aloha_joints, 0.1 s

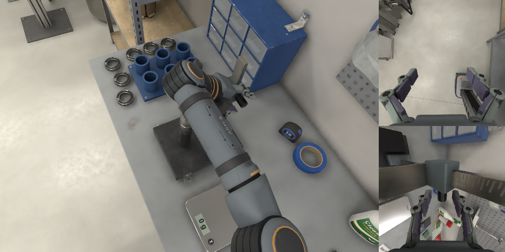R joints 6 69 93 22 -101 -3, 421 -672 291, -6 -73 -68, 0 -68 73, 50. L joints 19 122 130 105 -71 -139, 425 344 468, 41 15 -90, 8 -99 -13, 106. Torso joints 879. Camera 171 -359 839, 39 -26 -88, -44 -89 6
[0.334, 2.130, 2.276, 1.830, -1.238, -2.431, 1.00, 0.102, 1.203, 1.630, 0.377, -1.756, -0.049, 0.47, 0.879]

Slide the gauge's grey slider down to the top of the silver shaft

[0.336, 2.121, 2.276, 1.825, -1.245, -2.430, 1.00, 0.098, 1.243, 1.755, 0.413, -1.832, 0.017, 0.66, 0.879]
